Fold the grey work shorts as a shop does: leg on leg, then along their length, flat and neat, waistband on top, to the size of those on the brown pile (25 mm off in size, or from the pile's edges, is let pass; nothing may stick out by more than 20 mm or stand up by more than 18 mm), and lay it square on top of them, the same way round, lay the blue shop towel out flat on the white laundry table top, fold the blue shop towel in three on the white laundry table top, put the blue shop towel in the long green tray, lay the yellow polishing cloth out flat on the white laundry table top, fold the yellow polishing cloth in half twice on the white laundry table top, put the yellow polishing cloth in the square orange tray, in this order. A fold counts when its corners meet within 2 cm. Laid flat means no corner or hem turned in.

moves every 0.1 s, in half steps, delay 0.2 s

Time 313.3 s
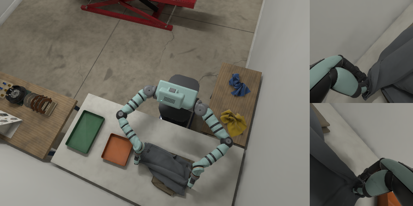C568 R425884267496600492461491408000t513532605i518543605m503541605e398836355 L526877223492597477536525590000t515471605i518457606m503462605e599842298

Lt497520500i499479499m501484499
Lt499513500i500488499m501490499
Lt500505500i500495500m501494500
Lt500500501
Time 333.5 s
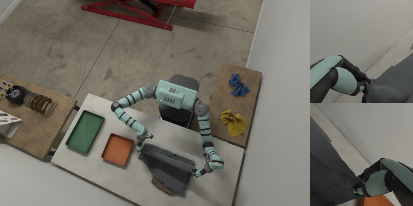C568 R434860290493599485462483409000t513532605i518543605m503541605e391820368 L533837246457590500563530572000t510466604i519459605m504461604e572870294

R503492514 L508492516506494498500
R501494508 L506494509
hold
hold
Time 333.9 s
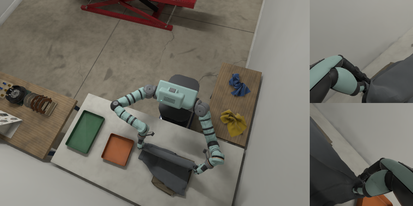C568 R436858294492598484462482409000t513532605i518543605m503541605e391818369 L536836251459591501558525577000t510466604i519459605m504461604e581869295

hold
hold
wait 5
Le538486509
Le579470520
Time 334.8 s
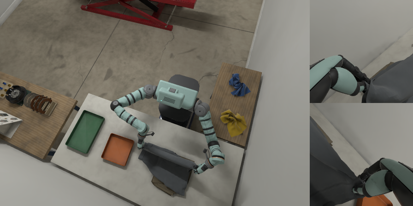C568 R436858294493598484462482409000t513532605i518543605m503541605e391818370 L536836251459591502558525578000t510466604i519459605m504461604e581868295

R501496504 Le586460526
L501496504500500500500e582450528
Le577440532
Le568432536
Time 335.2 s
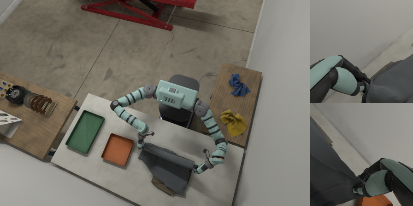C568 R436858294493598484462482409000t513532605i518543605m503541605e391818370 L536836252460592502558524578000t510466604i519459605m504461604e595863299

Le560424539
Le550420538
Le536420535
Le526422533
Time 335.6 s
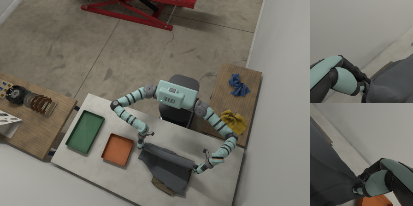C568 R436858294493598484462483409000t513532605i518543605m503541605e391818370 L536836252460592502559524577000t510466604i519459605m504461604e611847306

Le513450521
hold
hold
hold
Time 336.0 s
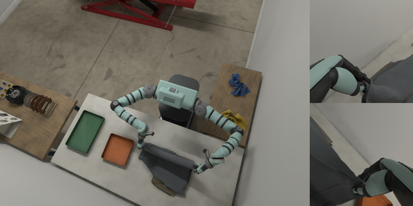C568 R436857294492598484462482409000t513532605i518543605m503541605e391818370 L536835252460592502558524577000t510466604i519459605m504461604e617831314

L501496502
hold
R499496503 L501496502
R498496501 L500496500 B499500500
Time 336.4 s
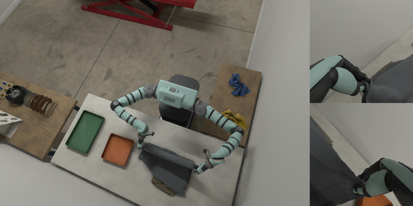C568 R436858294493598484462482409000t513532605i518543605m503541605e391817370 L536836251460592502558524578000t510466604i519459605m504461604e618831314

R497498497 L499496498 B497500500
R496496495 L497496497 B496500500
R496496495 L496494495 B495500500
R494496491 L496494491 B493500500
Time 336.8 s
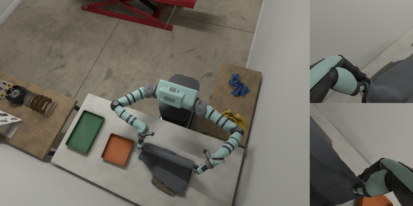C568 R436858294493598484462483409000t513532605i518543605m503541605e391817370 L536836251460591502558524578000t510466604i519459605m504461604e617831314

R493496488e501514491 L495496487 B492500500
R492496486 L493496488 B491500500
R491498482 L492496484 B489500501
R491496482498500501500 L491494482 B488500501
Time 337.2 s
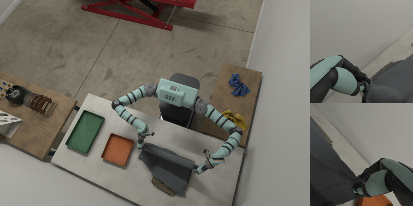C568 R436858294493598484462483409000t513532605i518543605m503541605e393819371 L536836251460592502558524578000t510466604i519459605m504461604e616833314

R491496482 L493496481 B488500500
R489496478 L491496478 B487500500
R487498477 L489496477 B485500500
R487498477 L489496477 B485500500
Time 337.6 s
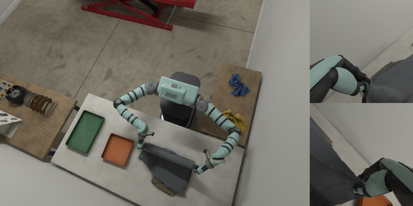C568 R436858294492598484462482409000t513532605i518543605m503541605e395820374 L536836251460591502558524578000t510466604i519459605m504461604e614835314

R489496477 L489494477 B485500500
R487496473 L487496473 B484500501
R487498473 L487496473 B484500501
R488496475 L490496474 B484500500
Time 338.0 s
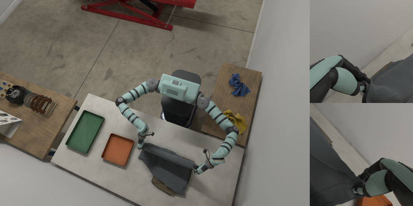C568 R436858294492598484462482409000t513532605i518543605m503541605e399821378 L536836251460592502558524578000t510466604i519459605m504461604e611837316

R485496474 L490496474 B484500500
R487496473 L488494475 B484500500
R488496475 L488496475 B484500500
R488496475 L488496475 B484500501
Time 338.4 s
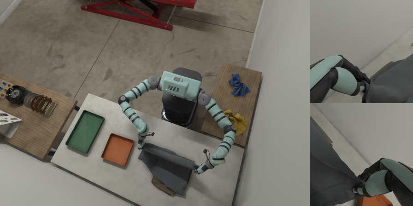C568 R436858293492598484462482409000t513532605i518543605m503541605e404822381 L536836251460591502558524578000t510466604i519459605m504461604e607838318

R488496475 L488496475 B484500501
R489496477 L489496477 B485500500
R489498478 L489496478 B486500500
R490498480 L490494480 B487500500
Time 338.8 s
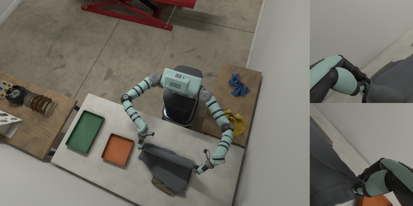C568 R437858293493598484462482409000t513532605i518543605m503541605e409823385 L537836251460591502558524578000t510466604i519459605m504461604e603837321

R491496482 L491496482 B488500500
R491496482 L492496484 B489500501
R492496486 L494496485 B490500501
R493496488 L495496487 B492500500
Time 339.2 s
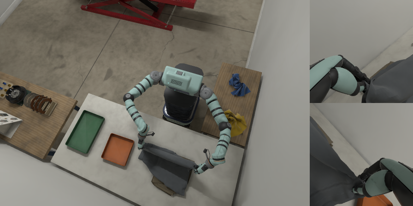C568 R437858294492598484462482409000t513532605i518543605m503541605e414824387 L537836252460591502558524578000t510466604i519459605m504461604e599836324

R494496490 L494494490 B493500500
R495498491 L493496492 B494500500
R496496495 L496496495 B495500500
R497496497 L499494498 B496500500
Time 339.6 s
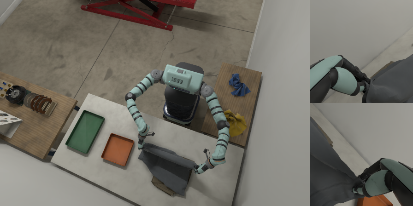C568 R437858293493598484463482409000t513532605i518543605m503541605e417825389 L537836251460592502558524578000t510466604i519459605m504461604e596835327

L500496500
L499496503
hold
hold
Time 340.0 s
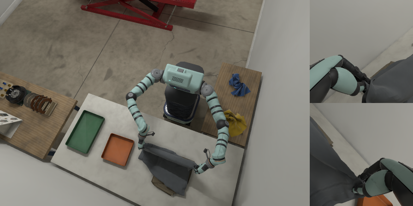C568 R437858294492598484463482409000t513532605i518543605m503541605e419825389 L537835252460591502558524578000t510466604i519459605m504461604e594834328

hold
L500496506
hold
hold
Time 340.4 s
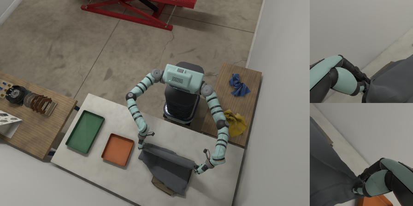C568 R437858293492598484463482409000t513532605i518543605m503541605e419825389 L537836251460591502558524578000t510466604i519459605m504461604e594834328

hold
hold
hold
hold
